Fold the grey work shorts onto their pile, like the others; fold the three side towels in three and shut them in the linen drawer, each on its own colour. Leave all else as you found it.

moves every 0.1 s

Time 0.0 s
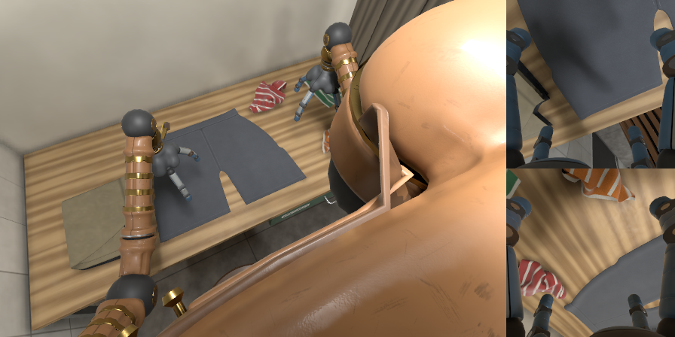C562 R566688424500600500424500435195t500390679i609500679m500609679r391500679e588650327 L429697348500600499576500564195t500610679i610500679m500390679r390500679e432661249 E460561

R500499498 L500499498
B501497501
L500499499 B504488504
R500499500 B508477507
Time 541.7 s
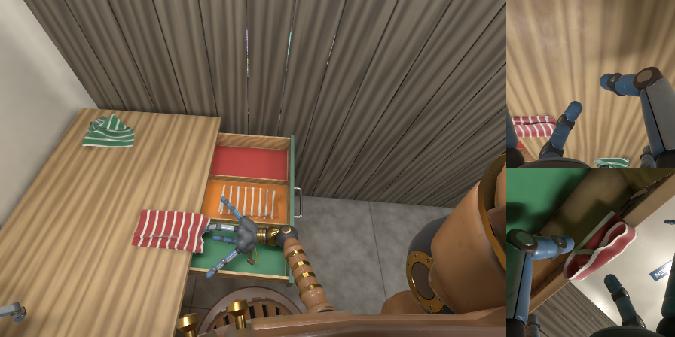C557 R464733324403520510480402502070t500455679i645500658m500545679r354500657e557672227 L346685249502599514422510439044t500532679i646500658m500468679r354500658e346533175 E485557

R497503500
R497503501500500501500
R497503500
R497502499
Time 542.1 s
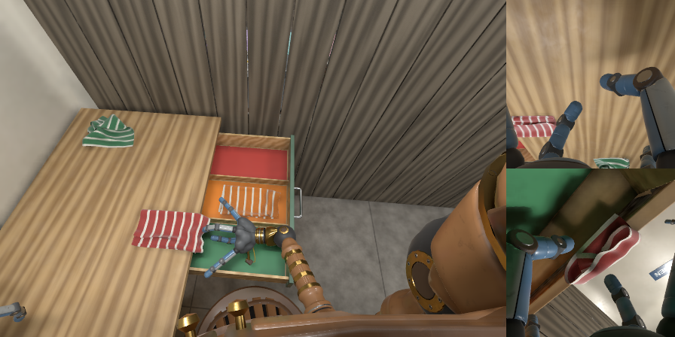C557 R462735324402519510481402502070t500455679i645500658m500545679r354500657e556672229 L346685249502599514422510439044t500532679i646500658m500468679r354500658e346533175 E485557

hold
hold
hold
R500500500
R498499499500500501500
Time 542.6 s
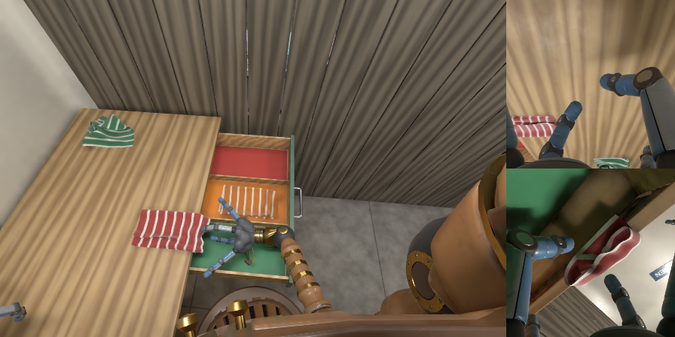C557 R461735324402519510481402502070t500455679i645500658m500545679r354500657e556672230 L346685249502599514422510439044t500532679i646500658m500468679r354500658e346533175 E485557

R496499499500500502500
R496499499
R496499499500500501500
R495499499
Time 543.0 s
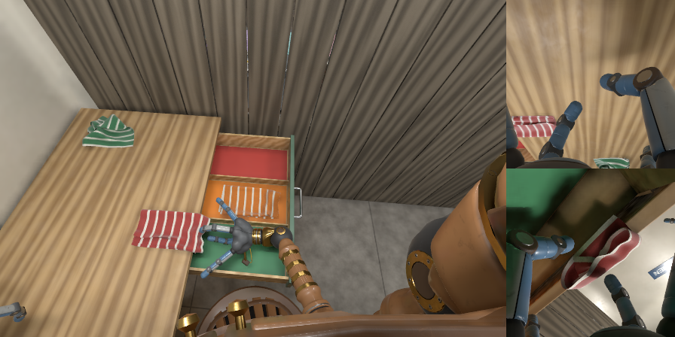C557 R459735324402517510483402502070t500455679i645500658m500545679r354500657e556672230 L346685249502599514422510439044t500532679i646500658m500468679r354500658e346533175 E485557

R495500499501500501500
R495499499501500502500
R495499500
R496500500500501501500
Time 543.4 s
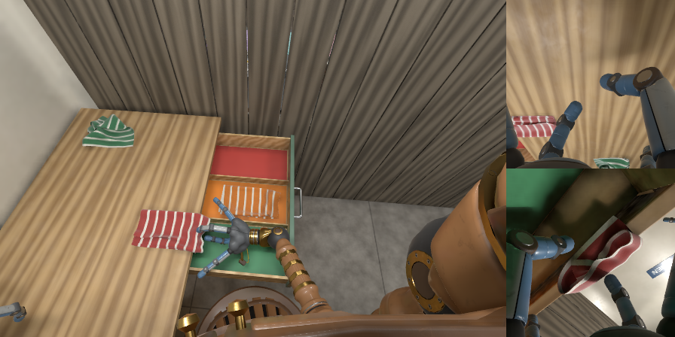C557 R456734324402515510485401501070t500455679i645500658m500545679r354500657e556673232 L346685249502599514422510439044t500532679i646500658m500468679r354500658e346533175 E485557

R496500499
R495499499500500501500
R495499500500500502500
R496499500
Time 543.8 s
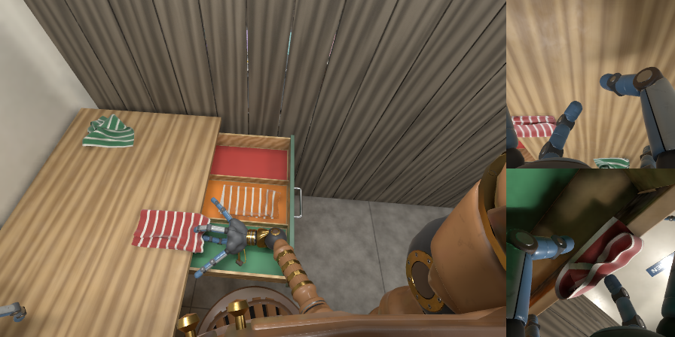C557 R454734324401513511487401501070t500455679i645500658m500545679r354500657e555673233 L346685249502599514422510439044t500532679i646500658m500468679r354500658e346533175 E485557

R496499500500500501500
R496499500
R496498500500500501500
R496498500500500502500
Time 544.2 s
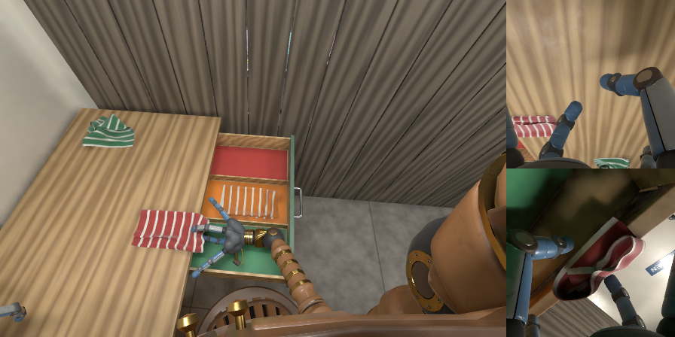C557 R451734324401512510488401501070t500455679i645500658m500545679r354500657e555673234 L346685249502599514422510439044t500532679i646500658m500468679r354500658e346533175 E485557

R496498501
R497497501501500501500
R499496499
R501495498
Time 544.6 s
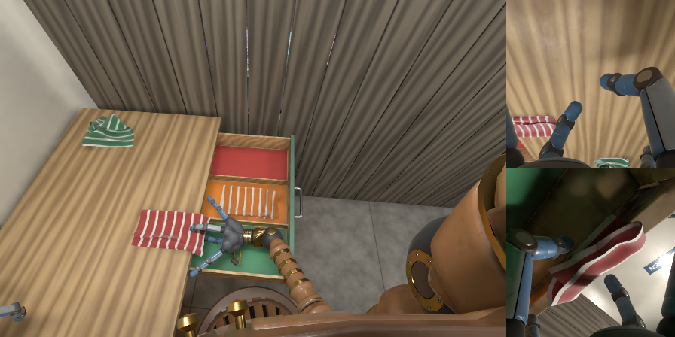C557 R450733325401511511489401501070t500455679i645500658m500545679r354500657e555673235 L346685249502599514422510439044t500532679i646500658m500468679r354500658e346533175 E485557

R502494498
R502493499
R503494500
R503495500500500499500
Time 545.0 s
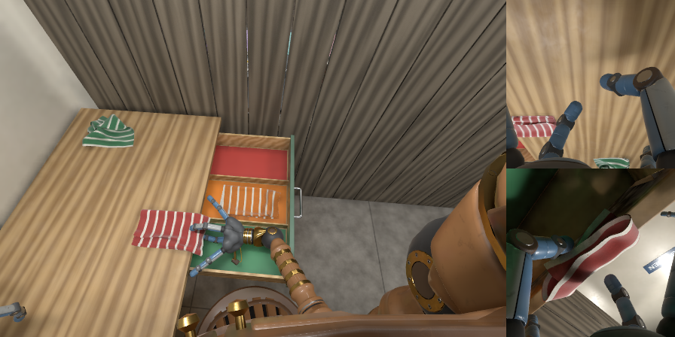C557 R451730325401511511489401501070t500455679i645500658m500545679r354500657e555673233 L346685249502599514422510439044t500532679i646500658m500468679r354500658e346533175 E485557

R503494499
R504494499500500499500
R504495499499500499500
R504495499
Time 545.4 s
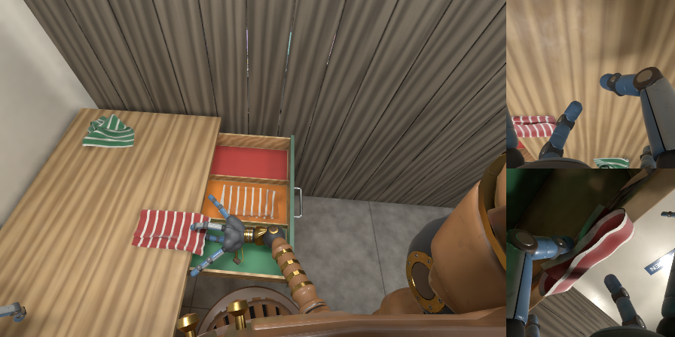C557 R452728324401513510487401502070t500455679i645500658m500545679r354500657e555672231 L346685249502599514422510439044t500532679i646500658m500468679r354500658e346533175 E485557

R504495499500500499500
R503494500500500498500
R503494500500500498500
R503494499
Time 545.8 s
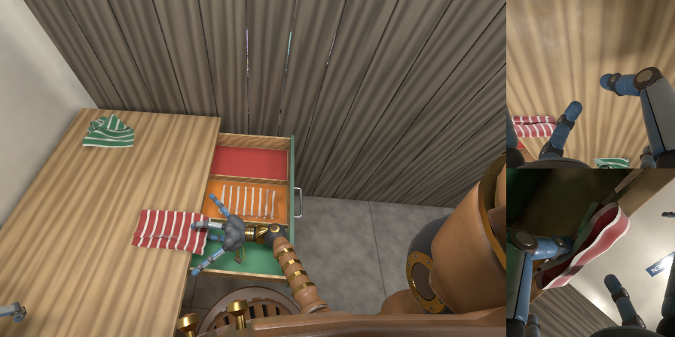C557 R453726325402516511484401502070t500455679i645500658m500545679r354500657e556672229 L346685249502599514422510439044t500532679i646500658m500468679r354500658e346533175 E485557

R502494499500500499500
hold
R501498499
R501499499500500500500
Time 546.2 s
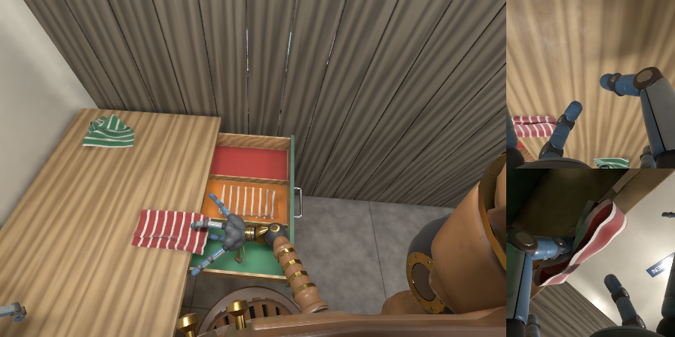C557 R453725324402517511483401502070t500455679i645500658m500545679r354500657e556672228 L346685249502599514422510439044t500532679i646500658m500468679r354500658e346533175 E485557

hold
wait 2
R502500500t500501500m500498500
R502501500t500505500m500494500
R502502499
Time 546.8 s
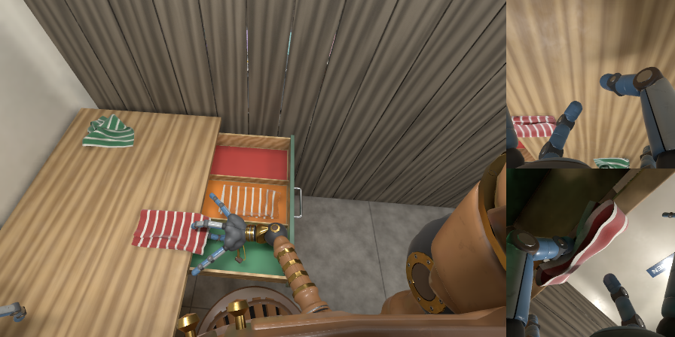C557 R454725324402517511483401502063t500458679i645500658m500541679r354500657e556672228 L346685249502599514422510439044t500532679i646500658m500468679r354500658e346533175 E485557

R502502498t500505500m500494500
R503503499t500505500m500494500
R503503499t500505500m500494500
R503502499t500505500m500494500
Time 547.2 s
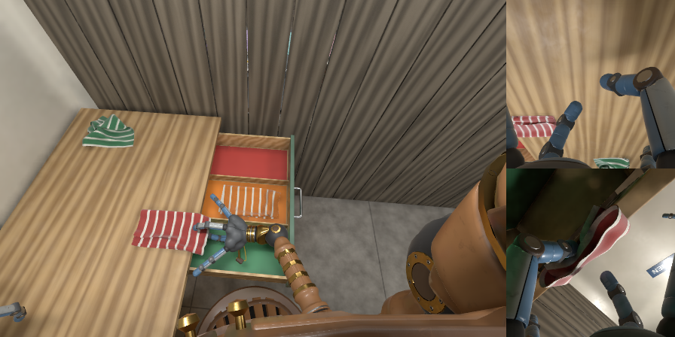C557 R454727324402517511483401502050t500464679i645500658m500534679r354500657e556672228 L346685249502599514422510439044t500532679i646500658m500468679r354500658e346533175 E485557

R503501500t500505500m500494500
R502501500t500505500m500494500
R502502499t500505500m500494499
Rt500505500m500494499
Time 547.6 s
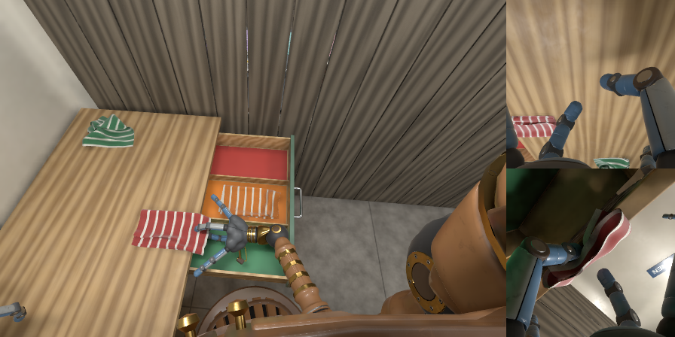C557 R455728324402517511483401502037t500471679i645500658m500527679r354500657e556672228 L346685249502599514422510439044t500532679i646500658m500468679r354500658e346533175 E485557

Rt500505500m500494500
Rt500505500
Rt500505500m500495500
Rt500505500m500494500
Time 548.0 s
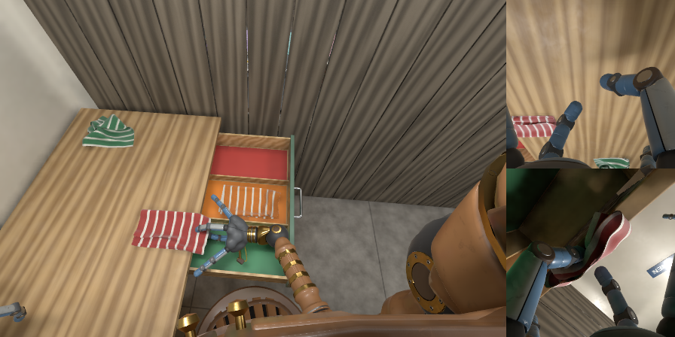C557 R455728324402517511483401502024t500477679i645500658m500521679r354500657e556672228 L346685249502599514422510439044t500532679i646500658m500468679r354500658e346533175 E485557

Rt500505500m500494500
Rt500505500m500494500
Rt500505500m500494500
Rt500505500m500494500
